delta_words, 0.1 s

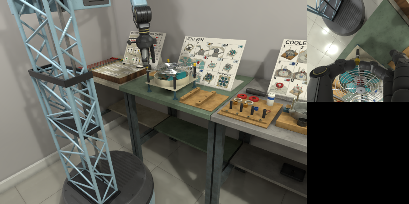R -65 352 1194, -1 100 -1, 9 1 100, 7, tips 0 -18 158, 30 95 176, 0 13 160, -30 99 175. Camera 1322, -4 45 89, 100 8 0

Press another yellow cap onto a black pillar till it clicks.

R down 5 away 2 tipaway 0 close 7t500507496i500501500m500490495r500500499
